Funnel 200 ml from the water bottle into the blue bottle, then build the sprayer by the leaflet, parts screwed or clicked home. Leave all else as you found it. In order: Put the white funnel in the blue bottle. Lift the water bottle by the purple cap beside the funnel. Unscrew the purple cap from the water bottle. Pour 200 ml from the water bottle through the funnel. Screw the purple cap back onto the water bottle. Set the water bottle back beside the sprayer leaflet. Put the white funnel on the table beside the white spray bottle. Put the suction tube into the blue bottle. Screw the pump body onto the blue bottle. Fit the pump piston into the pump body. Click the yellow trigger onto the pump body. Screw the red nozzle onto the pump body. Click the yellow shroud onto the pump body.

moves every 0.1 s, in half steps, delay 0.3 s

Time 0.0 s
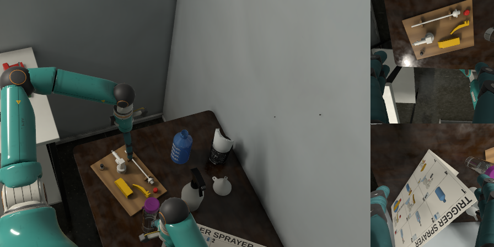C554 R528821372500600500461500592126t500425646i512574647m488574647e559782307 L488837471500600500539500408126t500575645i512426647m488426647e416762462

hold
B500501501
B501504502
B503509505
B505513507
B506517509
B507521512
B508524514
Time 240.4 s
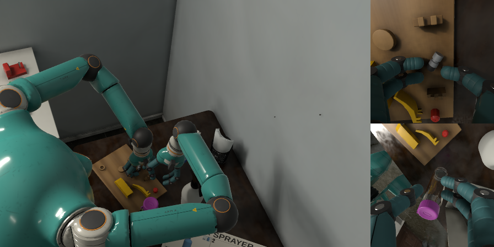C554 R522847440475595482597525496026t500478646i512521647m488521647e559780380 L504897473499600500585500553022t500520629i512481630m488481630e455803517

L500502500
L500504500
Lt500495500i500505500m500505500
hold
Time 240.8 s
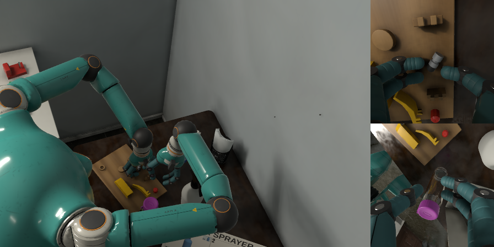C554 R522847440475595482597525496026t500478646i512521647m488521647e559780380 L505898473499600500585500553022t500520629i512482630m488481630e455804516

Li500505500m500505500
Lt500497500i500505500m500505500
Lt500497500i500505500m500505500
Lt500497500i500505500m500505500
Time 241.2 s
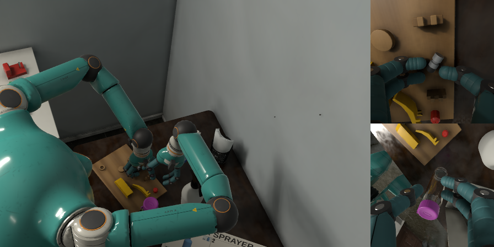C554 R522847440475595482597525496026t500478646i512521647m488521647e559780380 L505898473499600500585500553014t500516629i512486630m488485630e455804516

Lt500496500i500505500m500505500
Lt500501500i500499500m500505500
L500502500t500500499i500501499m500502500
Lt500498498i500503498m500500499
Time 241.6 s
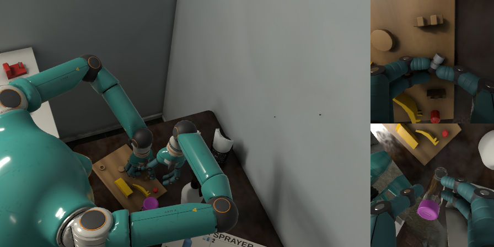C554 R522847440475595482597525496026t500478646i512521647m488521647e559780380 L505898473499600500585500553006t500513630i512490631m488491631e455804516

Lt500496498i500504498m500500499
L500502500
Li500504499
L500502500
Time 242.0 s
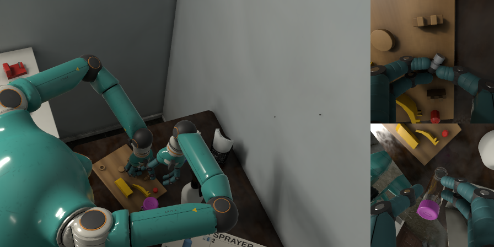C554 R522847440475595482597525496026t500478646i512521647m488521647e559780380 L505898473499600500585500553004t500513629i512490631m488493630e455804516

hold
L500504500
hold
L500502500
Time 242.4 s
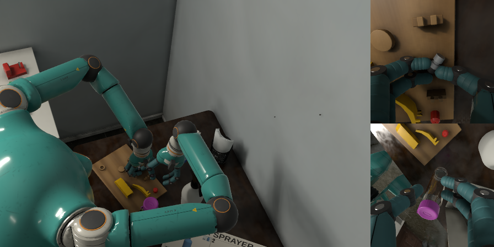C554 R522847440475595482597525496026t500478646i512521647m488521647e559780380 L505898473499600500585500553004t500512629i512491631m488493630e455804516

hold
hold
hold
hold
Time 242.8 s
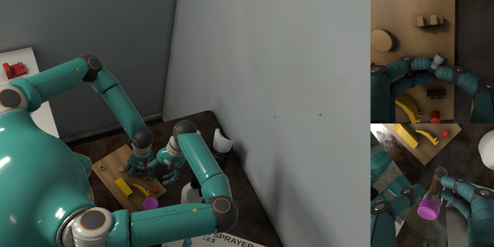C554 R522847440475595482597525496026t500478646i512521647m488521647e559780380 L505899473499600500585500553004t500512629i512491631m488493630e455804516

L500494500
L500490500
L500486500
L500486500
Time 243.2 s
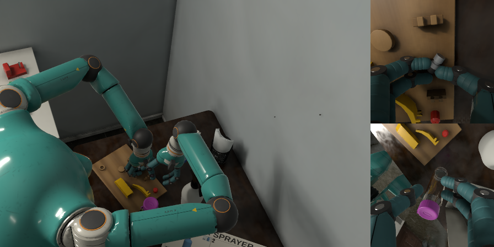C554 R522847440475595482597525496026t500478646i512521647m488521647e559780381 L504898473499600500585500553004t500512629i512491631m488493630e455804516

hold
Lt500497499i500505497m500501499
L500500500
hold
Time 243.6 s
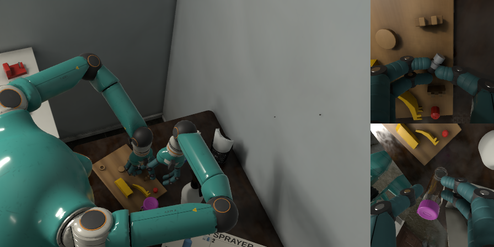C554 R522847440475595482597525496026t500478646i512521647m488521647e559780380 L504896473499600500585500553004t500512629i512491631m488493630e455802517

L500494500
R499502502500502500500 L500474500497506497500
R497504507499506502500t500501500m500499500 L502454500494514493500
R495508514497514505500 L502456501489530488500
